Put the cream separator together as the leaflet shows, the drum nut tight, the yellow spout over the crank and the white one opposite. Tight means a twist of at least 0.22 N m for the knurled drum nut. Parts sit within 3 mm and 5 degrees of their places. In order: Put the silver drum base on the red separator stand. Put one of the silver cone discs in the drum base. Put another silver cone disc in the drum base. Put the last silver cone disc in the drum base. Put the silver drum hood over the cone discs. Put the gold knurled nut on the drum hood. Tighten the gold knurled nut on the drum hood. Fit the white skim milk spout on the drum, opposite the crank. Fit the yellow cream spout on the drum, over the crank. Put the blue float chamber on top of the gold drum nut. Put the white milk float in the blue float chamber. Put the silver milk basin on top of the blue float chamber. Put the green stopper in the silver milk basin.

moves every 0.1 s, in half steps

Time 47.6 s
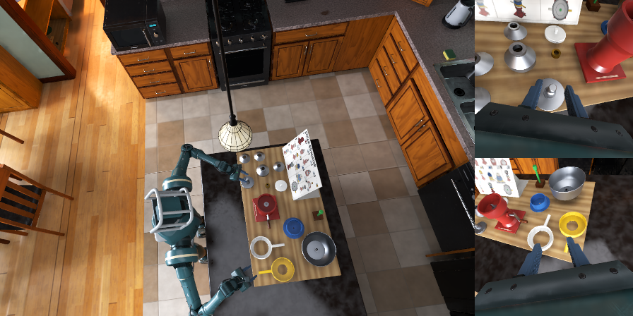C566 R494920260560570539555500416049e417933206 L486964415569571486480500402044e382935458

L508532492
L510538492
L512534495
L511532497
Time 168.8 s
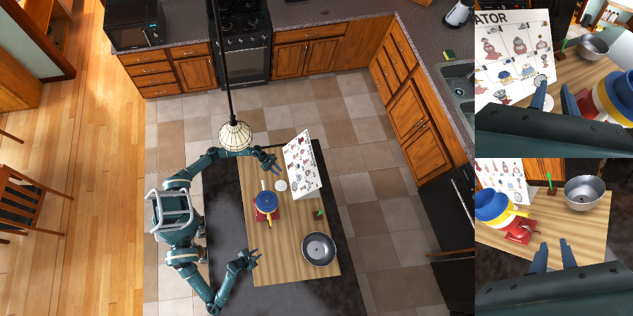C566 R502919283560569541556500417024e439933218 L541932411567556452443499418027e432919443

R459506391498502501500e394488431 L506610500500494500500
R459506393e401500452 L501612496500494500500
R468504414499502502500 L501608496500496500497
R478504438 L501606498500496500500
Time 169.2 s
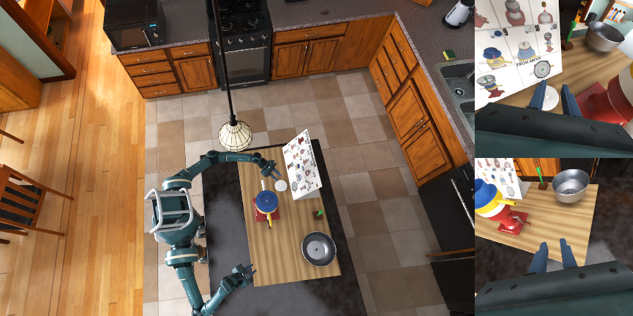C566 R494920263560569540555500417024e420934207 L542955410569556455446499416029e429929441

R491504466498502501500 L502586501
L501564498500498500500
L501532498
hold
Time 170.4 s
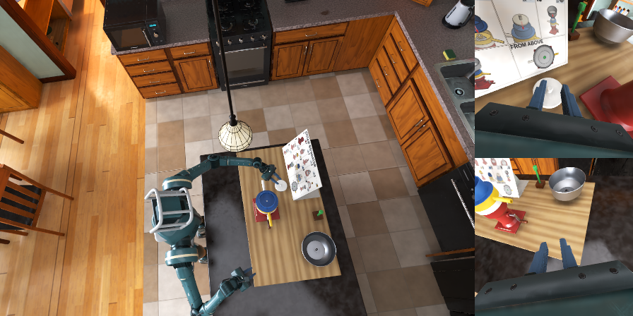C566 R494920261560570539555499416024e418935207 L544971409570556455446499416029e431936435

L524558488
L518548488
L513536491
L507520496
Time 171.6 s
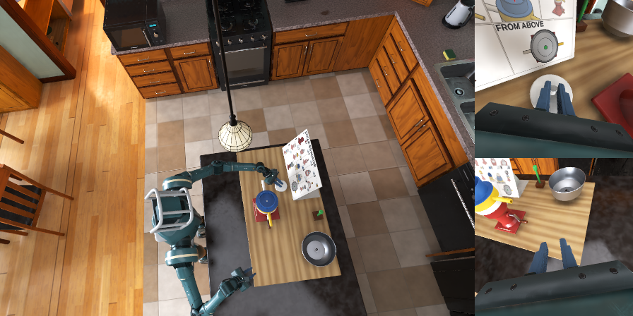C566 R494921261560570539555500416024e418935207 L548982407570557456447500415013e436939427

hold
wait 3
L500468500
L500438500
L499428502
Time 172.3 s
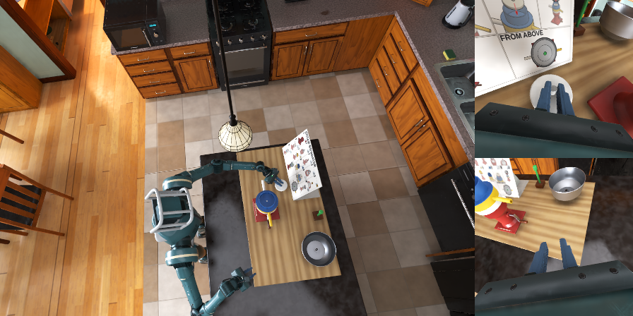C566 R494921261560570539555500416024e418935207 L548978407570557457447500415012e435937430

L498446499
L500466500
hold
hold
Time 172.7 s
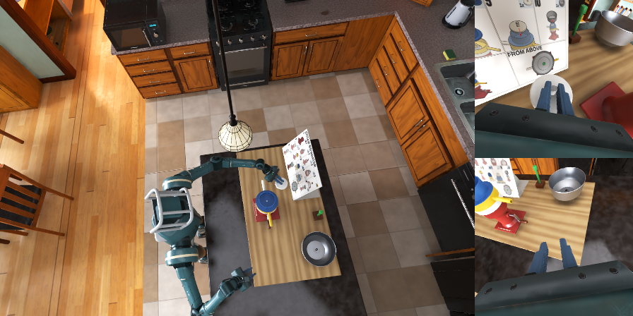C566 R494921261560570539555500416024e418935207 L548968407570557457447500415012e435934432

hold
L507472496
L516442496500498500500
L524414494500496500500
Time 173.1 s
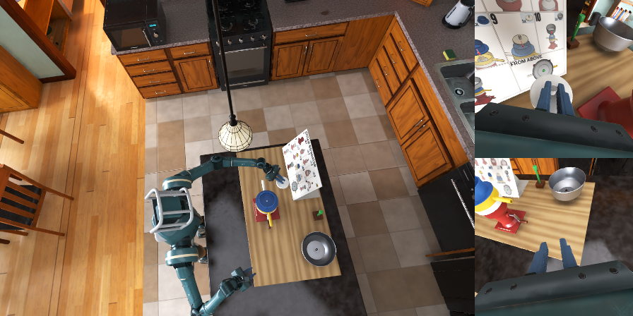C566 R494921261560570539555500416024e418935207 L550962406570557457448500415012e436931432

L529404493500496500500
L529396493500496500500
L528396495500494500500
L524394490501494498500
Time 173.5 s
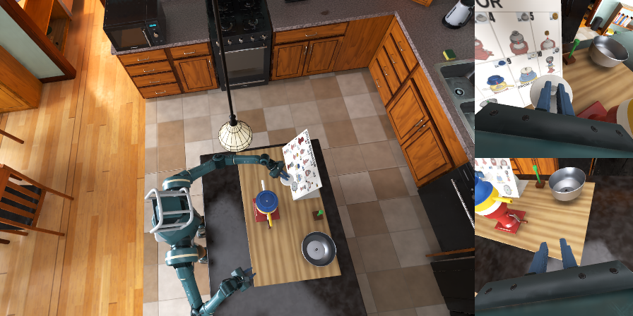C566 R494921261560570539555500416024e418935207 L556942405572557459451500413012e442920430

L517396482501494498500
L500400471500494500500
L481408455500494500500
L458428443500494500500
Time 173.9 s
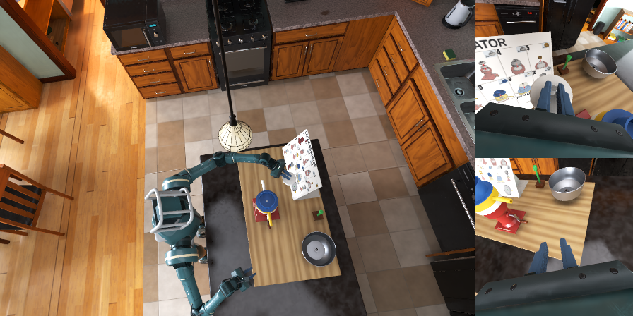C566 R494921261560570539555500416024e418935207 L555919398574556463455500411012e444910430

L440450434500494500500
L426472430500494500500
L420486428498494499500
L416498427498496501500
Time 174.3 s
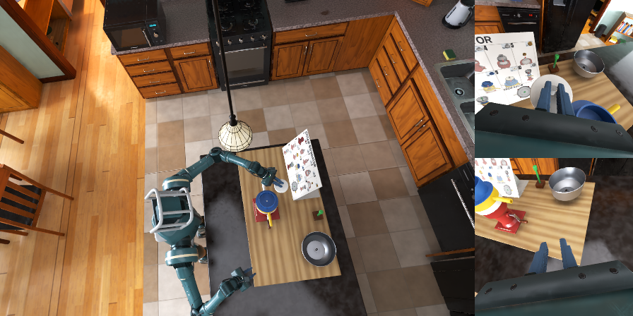C566 R494921261560570539555500416024e418935207 L540913383576556467460500408012e439909437

L418502430499496502500
L418502430499496502500
L422502431499496502500
L436500445
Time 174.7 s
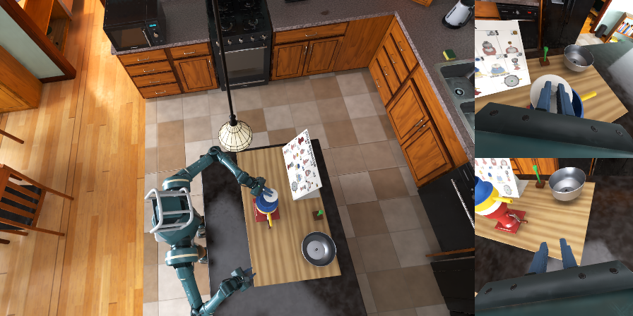C566 R494921261560570539555500416024e418935207 L524913368577556469462500407012e437910439

L457500461500498500500
L478500482
hold
L500502500
hold
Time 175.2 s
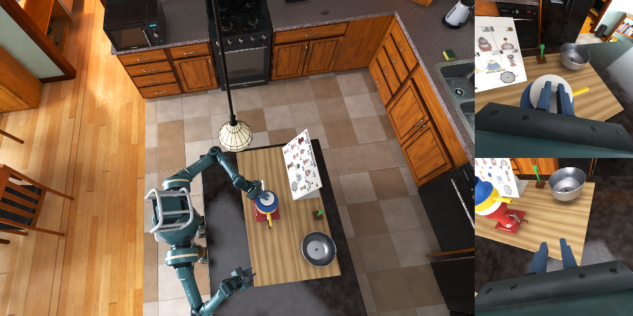C566 R494921261560570539555500416024e418935207 L519913365577556470463500407012e437910439

hold
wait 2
L501512498
L501524498
L501530498
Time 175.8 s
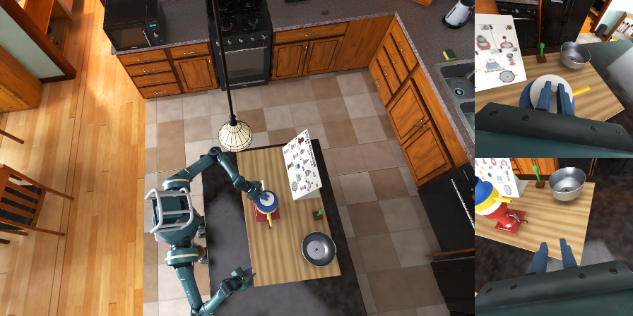C566 R494921261560570539555500416024e418935207 L520916365577556470463500407012e437911439

L500530500
L500532500
L500536500
L500532500
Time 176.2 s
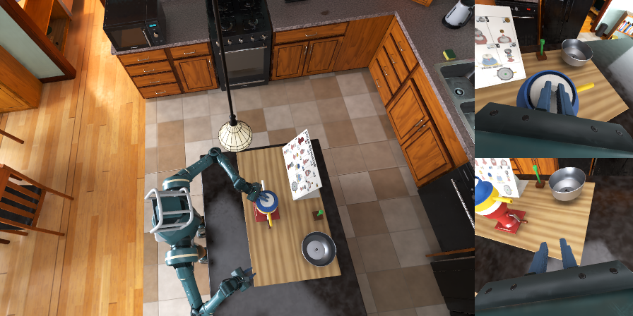C566 R494921261560570539555500416024e418935207 L520923365577556470463500407012e436915439

L500526500
L500512500
hold
hold
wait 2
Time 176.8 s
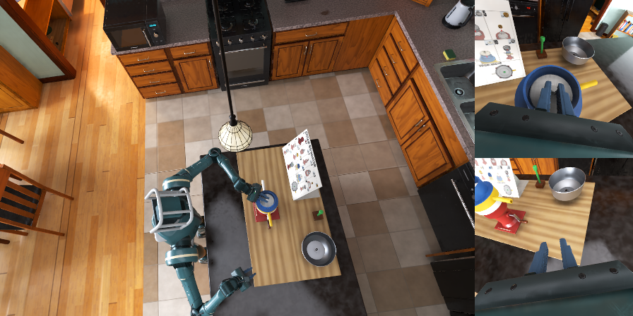C566 R494921261560570539555500416024e418935207 L520926365577556470463500407012e435917440

L500500500500500500517
hold
hold
hold
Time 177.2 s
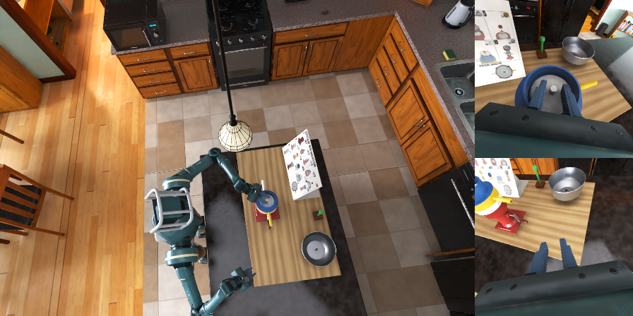C566 R494921261560570539555500416024e418935207 L520926365577556470463500407029e435917440

hold
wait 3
L493474502
L485450510
L468448533501498502500
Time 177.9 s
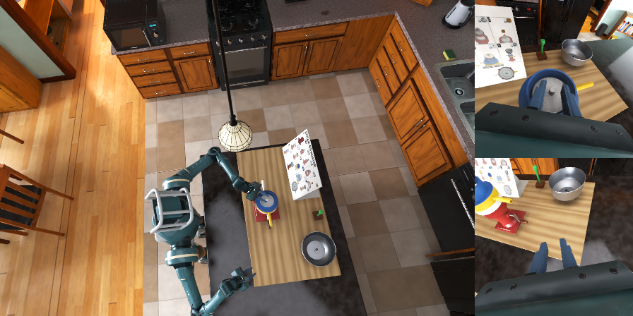C566 R494921260560570539555500416024e418935207 L518920366577556470463500407029e435914440

L453466558501498504500
L441486577502498507500
L437500584502498507500
L437506584502496507500e418488558
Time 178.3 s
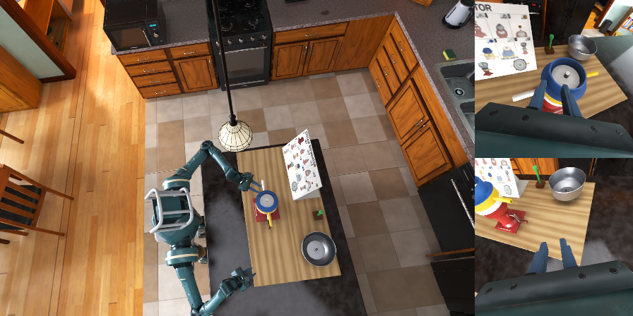C566 R494921261560570539555500416024e418935207 L505917382575560472465500406029e423911451

L439508585502496507500e410484554
L437508586502496507500
L437508586502498507500
L437506584502498507500
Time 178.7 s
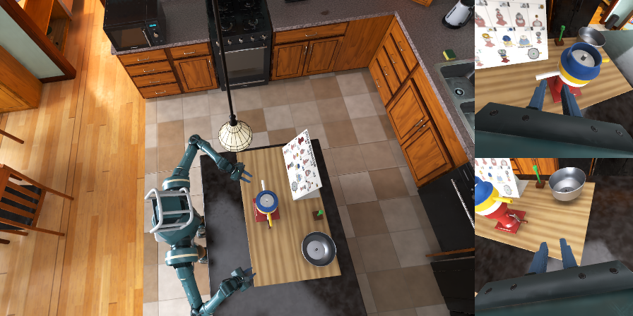C566 R494921261560570539555500416024e418935207 L493918397573563474467500406029e403908461

L437506584502496507500
L437506586502496507500
L437508584504498507500
L439506585504498507500
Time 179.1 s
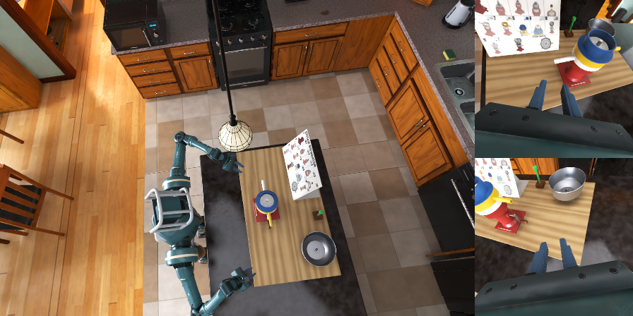C566 R494921261560570539555500416024e418935207 L478920417571567478469500405029e380903465

L442506582502496507500
L453504564500496506500
L467504545501498504500
L483504522
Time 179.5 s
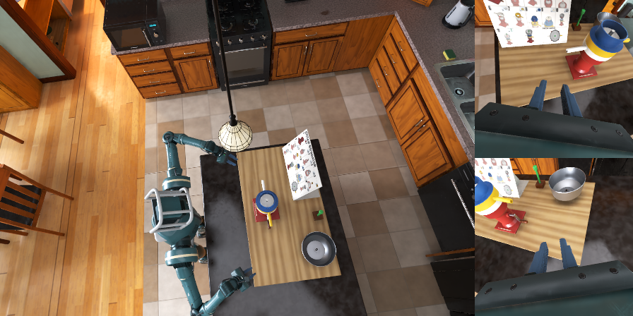C566 R494921261560570539555500416024e418935207 L469920429569570479471500404029e363898463

L495502509
hold
hold
B500500501
B498499508
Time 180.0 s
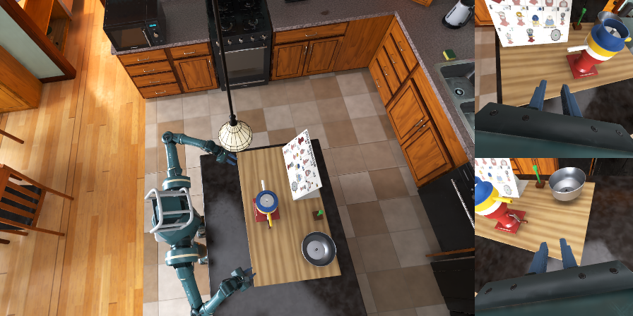C566 R494921261560570539555500416024e418935207 L469920429569570479471500404029e361897463

B495498523
B491497540
B488495554
B486494564
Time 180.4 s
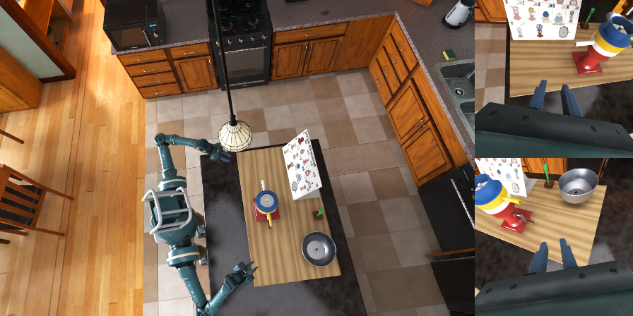C566 R497921269557570544561500421024e427935211 L459920435570570485479500402029e345897459

B485493571
B485493573
B486494569
B487494563
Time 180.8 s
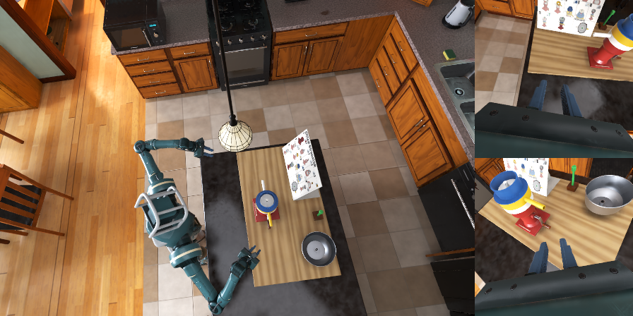C566 R501921294545570555578500437024e445935220 L426920447572570501502500400029e313897446

B489495553
B492496539
B495498522
hold
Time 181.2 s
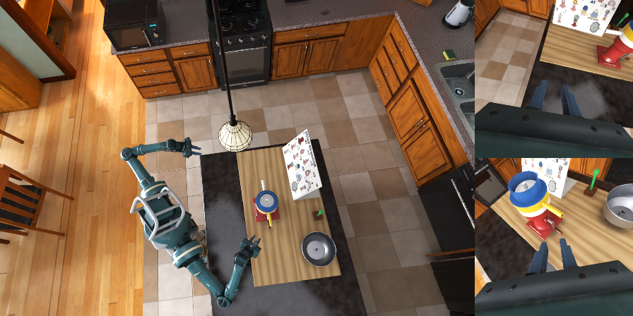C566 R501920307538570560585499447024e454935227 L408920450571570510514500401029e296897436

hold
hold
hold
hold
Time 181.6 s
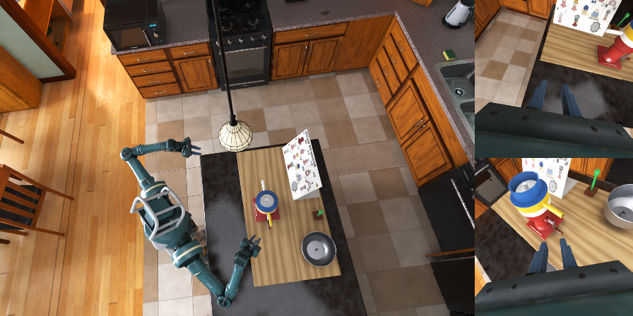C566 R501921307538570560585500447024e454935227 L408920450571570510514500401029e297897436

R526510501498502499500 L521488484500508497500
R556522502498504499500 L545478465500518494500
R583534504497504497500 L569470448498524493500
R596540504497506495500 L581466440496528492500
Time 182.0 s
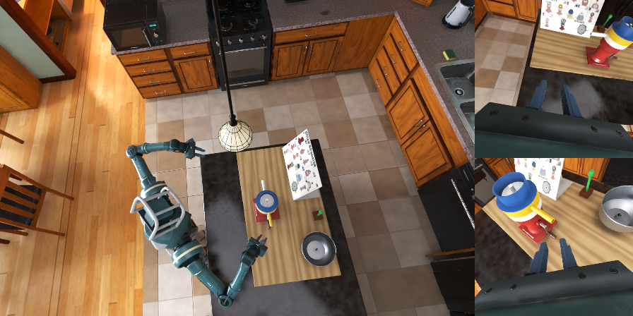C566 R513926307541571558583498445024e456934227 L419916442574567500501499400029e304900441

R602542502497506495500 L585462436498532490500
R604542504497506495505 L584460434498532490500
R604542504497508495500e531514544 L584460434496532489500
R603542505497508495497 L584460434496530489500
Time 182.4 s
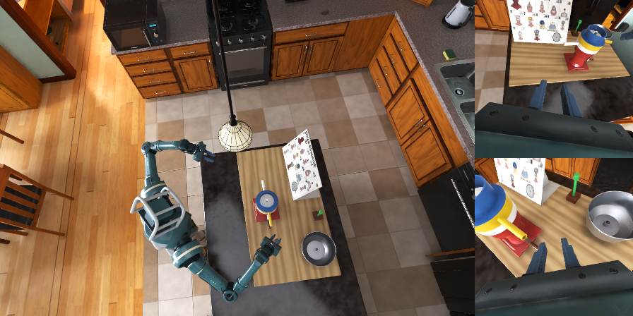C566 R534934308545571554580494441029e461934234 L436908429576562481478497403029e325906450

R604542506497506495500 L584462434498532490500e606510516
R604542504497506495500 L584460434498532490500
R603542505497508495500 L582460436496532489500
R603540505497508495500 L581462435496530489500
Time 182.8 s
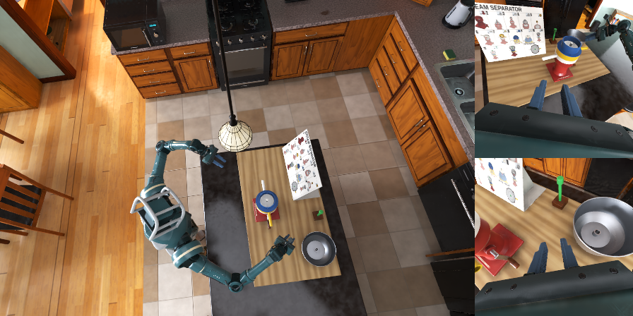C566 R556943309550571550577490438026e468936246 L454900415574556462456498410029e349908452

R600540505497506495500 L578462438496530489500
R597538503497506495500 L576462441498528490500
R578532503497506495504 L561470452499524492500
R557520503498506496500 L542480465500516494500
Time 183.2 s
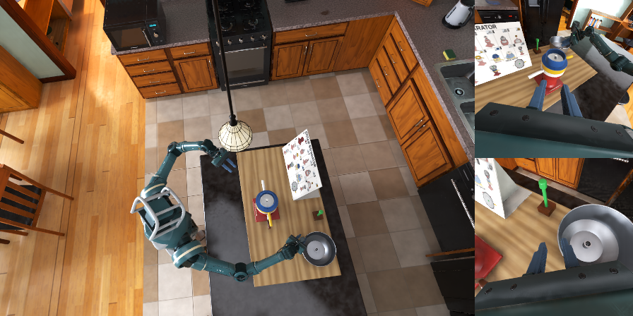C566 R574951310553571547575487435030e475933260 L469893404568551448439500421029e369907448

R530510502 L521490481498508496500
R510500501500502497497
R500500500
hold
